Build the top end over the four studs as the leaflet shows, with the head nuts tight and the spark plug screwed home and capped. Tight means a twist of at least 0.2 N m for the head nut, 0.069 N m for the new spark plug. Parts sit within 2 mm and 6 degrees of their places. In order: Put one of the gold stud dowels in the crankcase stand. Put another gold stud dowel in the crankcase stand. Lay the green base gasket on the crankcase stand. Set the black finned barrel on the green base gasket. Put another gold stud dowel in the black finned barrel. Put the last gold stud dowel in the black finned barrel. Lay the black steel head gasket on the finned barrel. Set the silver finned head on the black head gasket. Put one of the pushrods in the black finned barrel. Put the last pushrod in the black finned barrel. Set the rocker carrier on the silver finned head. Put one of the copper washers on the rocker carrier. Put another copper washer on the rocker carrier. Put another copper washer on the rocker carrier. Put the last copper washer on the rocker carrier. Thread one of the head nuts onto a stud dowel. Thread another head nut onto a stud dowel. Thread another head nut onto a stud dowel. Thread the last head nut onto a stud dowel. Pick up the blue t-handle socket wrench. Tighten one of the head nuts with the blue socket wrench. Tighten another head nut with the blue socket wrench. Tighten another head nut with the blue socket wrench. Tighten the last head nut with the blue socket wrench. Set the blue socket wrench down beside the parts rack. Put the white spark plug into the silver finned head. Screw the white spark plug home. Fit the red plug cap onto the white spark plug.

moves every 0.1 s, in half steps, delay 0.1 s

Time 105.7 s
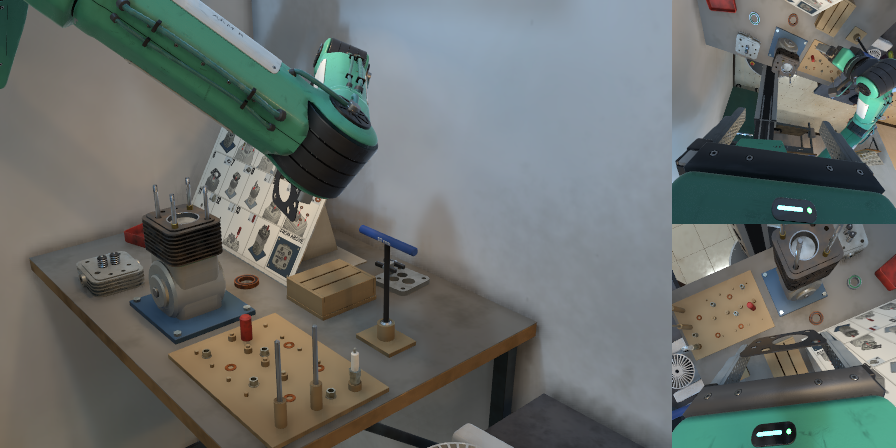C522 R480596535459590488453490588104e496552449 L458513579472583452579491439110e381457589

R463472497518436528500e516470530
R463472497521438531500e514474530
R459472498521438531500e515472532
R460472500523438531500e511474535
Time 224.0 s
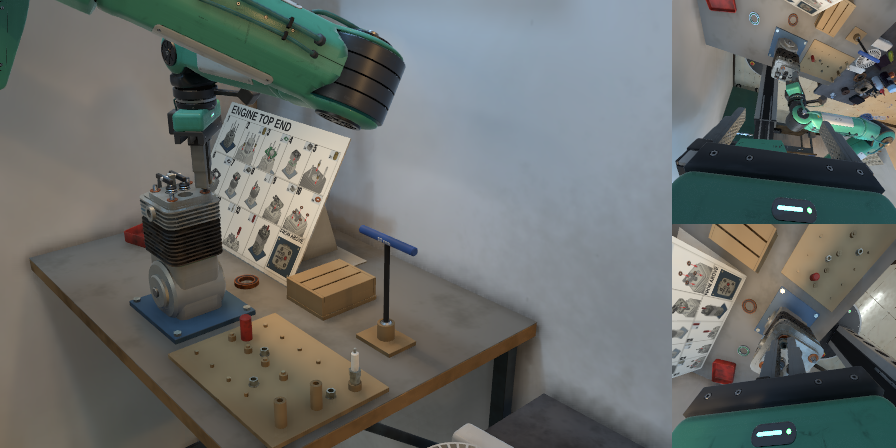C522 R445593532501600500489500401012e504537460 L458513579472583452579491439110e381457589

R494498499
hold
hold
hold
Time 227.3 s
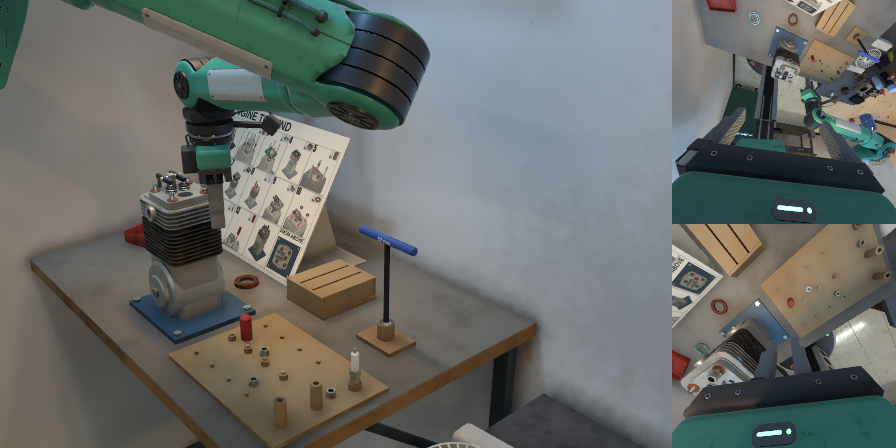C522 R455604506500600500524500403022e508530435 L458513578472583452579491439110e381458589

R533578406500464500500
R533578406500464500500
R534574410500466500500
R531568419500468498500
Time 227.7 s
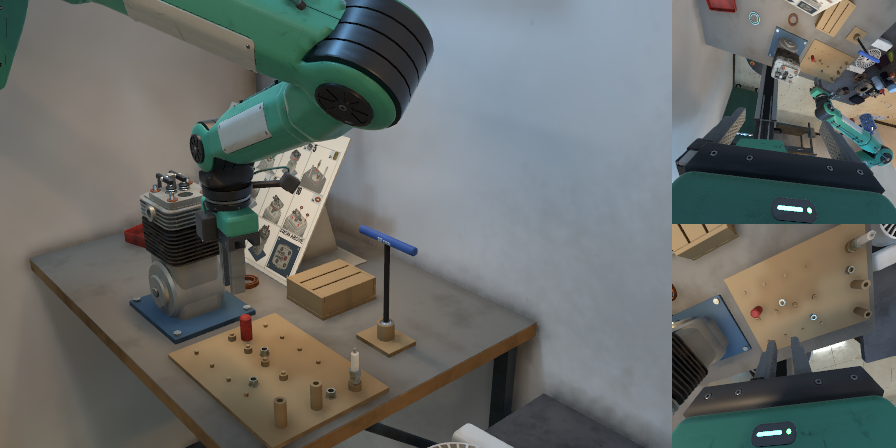C522 R463621486500600500550500414022e506525416 L458513579472583452579491439110e381458589

R525560436500474498500
R516552453500482500500
R508550473500490500500
R504548487500494500500
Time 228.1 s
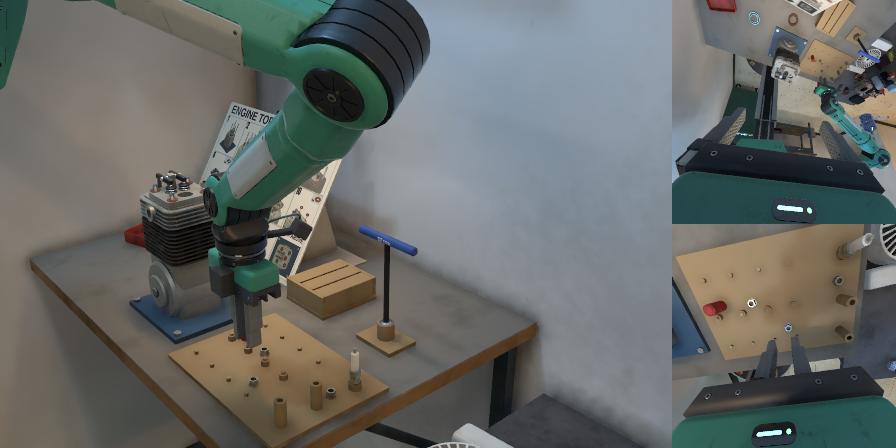C522 R468634473500600500564500423022e505522409 L458513578472583452579491439110e381458589

R501540496
R498528498
R496514501
hold
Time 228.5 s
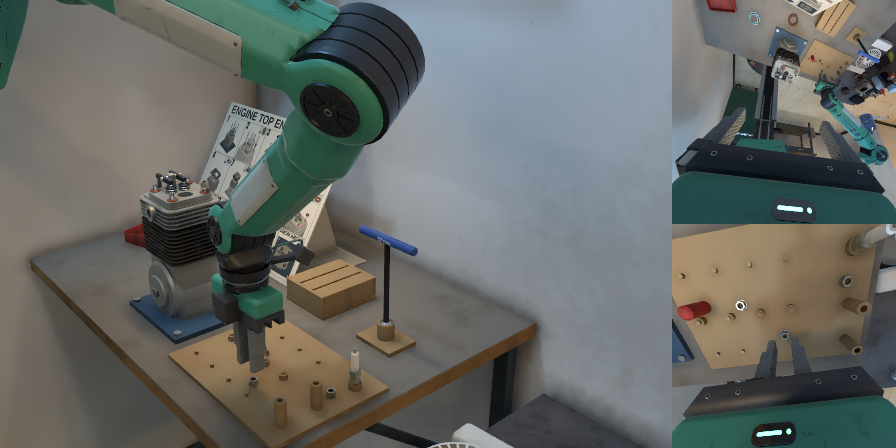C522 R468642472500600500566500425022e504527411 L458513579472583452579491439110e381458589

hold
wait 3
R498504498
R500514498
R502522498e502510516
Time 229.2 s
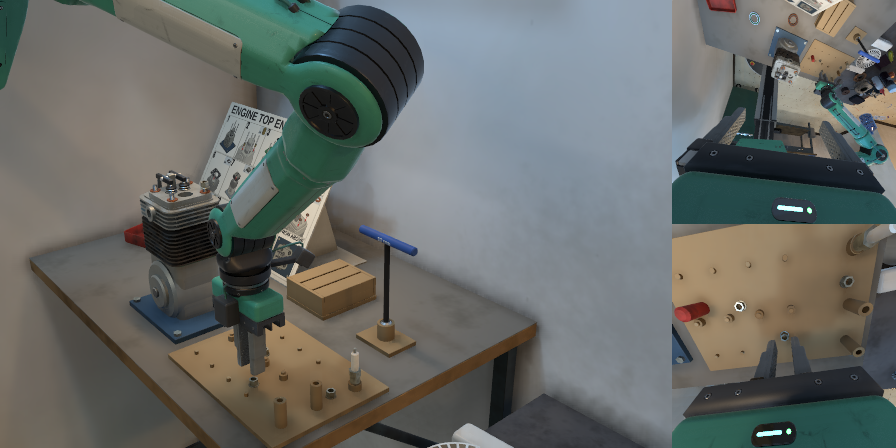C522 R469643472500600500566500425022e504527411 L458513579472583452579491439110e381458589

R502526500
R500522502
R498514498
R496506499
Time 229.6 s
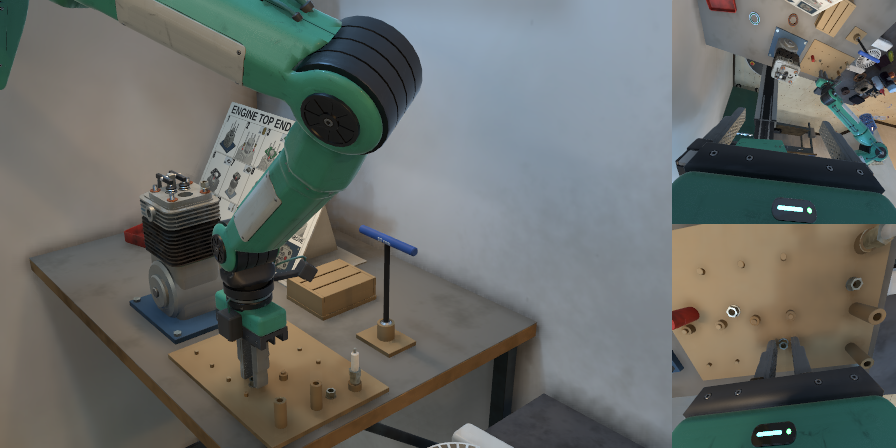C522 R469649472500600500566500424022e504530414 L458513579472583452579491439110e381458589

hold
R498498500
R498498500500500500488
hold
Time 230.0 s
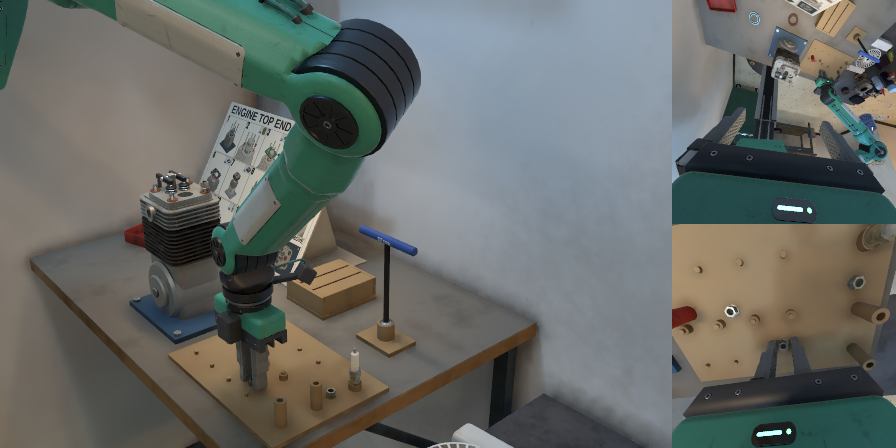C522 R469649472500600500566500424022e503530414 L458513579472583452579491439110e381458589

R498498500
hold
hold
R498498500500500498497
hold
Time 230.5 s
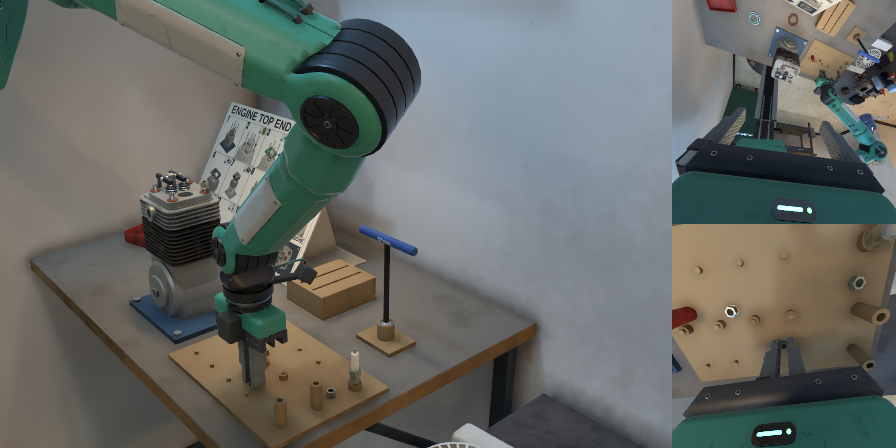C522 R469649472500600500566500424012e503530414 L458513579472583452579491439110e381458589

hold
hold
R498484498
R498468498
R498442500
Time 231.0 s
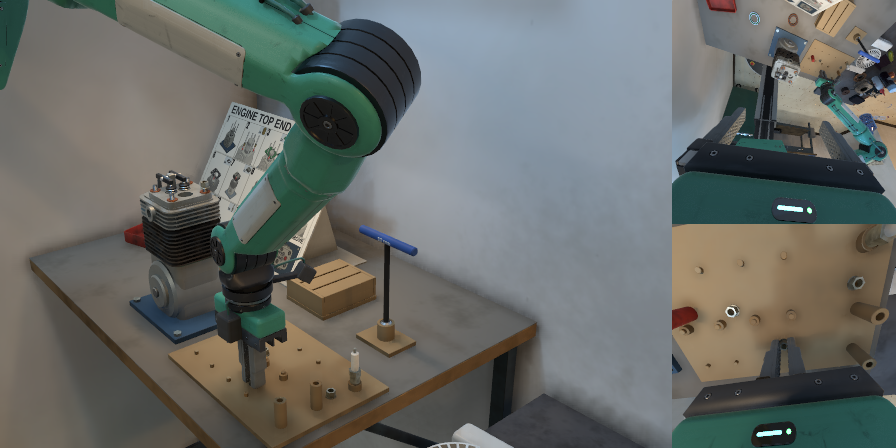C522 R469648472500600500566500424012e504530414 L458513579472583452579491439110e381458589

R495416505
R482398519
R469390539
R452396561500502500500
